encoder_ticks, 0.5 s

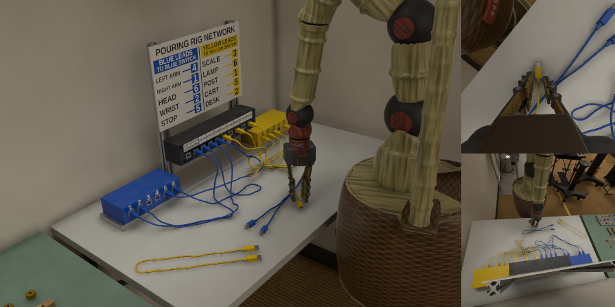R joints 15 5 46 120 2 9 -140, 348 -82 37, 0 0 -100, 84 54 0, 24. Torso joints 252. Base. Camera -66 1212 864, 40 -80 -44, -90 -42 -6
2218,2102,2568,3416,2071,2152,460,24,252,0,0,2048

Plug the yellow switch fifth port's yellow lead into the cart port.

2211,2121,2583,3403,2075,2132,450,24,252,0,0,2048
